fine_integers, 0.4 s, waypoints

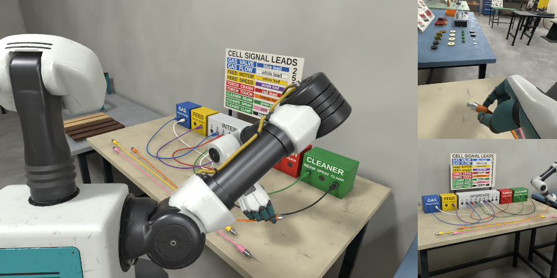R 272 -422 85, 8 -49 -87, -99 -17 0, 2, tips 17 35 125, 15 60 126, 7 45 62, -10 43 56, -22 42 51. Base. Camera -308 -221 587, 91 -5 -42, -5 -100 1
27189,-42207,8496,21039,-17714,5568,230,1686,3529,12463,1545,6006,12601,682,4511,6244,-1011,4304,5574,-2206,4224,5051,0,0,0

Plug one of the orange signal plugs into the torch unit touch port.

27810,-43073,9187,23890,-14518,6438,0,1686,4628,12063,1747,4690,12143,677,4512,6264,-1023,4327,5572,-2165,4223,5039,15,-19,2
